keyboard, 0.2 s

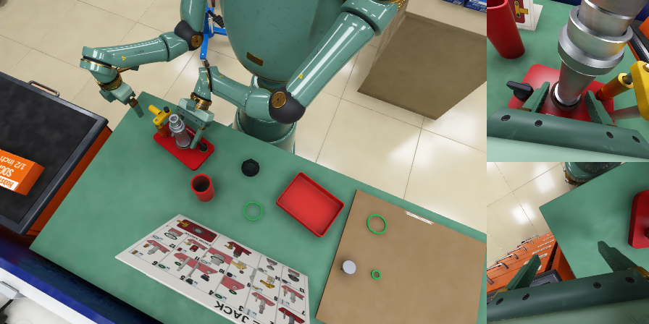R -391 803 528, 0 100 0, 81 0 -58, 110. L -189 815 404, -43 62 -66, -83 1 56, 68. Base. Camera 853, 1 93 37, 100 -1 0

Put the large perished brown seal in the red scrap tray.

L> a1 f6 s1
